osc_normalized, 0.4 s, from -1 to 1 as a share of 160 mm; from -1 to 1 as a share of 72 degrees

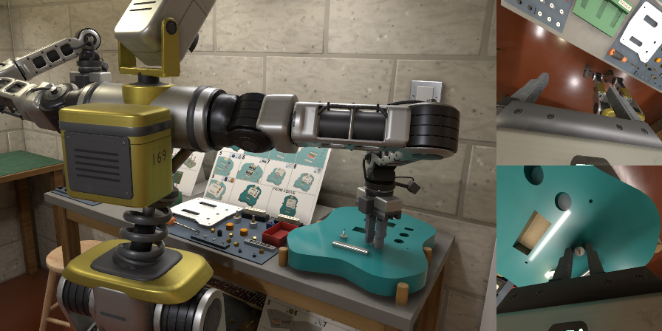R 307 -441 67, 0 0 -100, -74 -67 0, 26. L 305 371 322, 0 0 -100, 0 -100 0, 110. Base. Camera -687 -487 503, 90 34 -26, 36 -93 1

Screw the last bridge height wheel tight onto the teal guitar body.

[0.001, -0.001, -0.001, 0.000, 0.001, 0.657, 0.53, 0.000, 0.000, 0.000, 0.000, 0.000, 0.000, -1.00, 0.000, 0.000, 0.000]
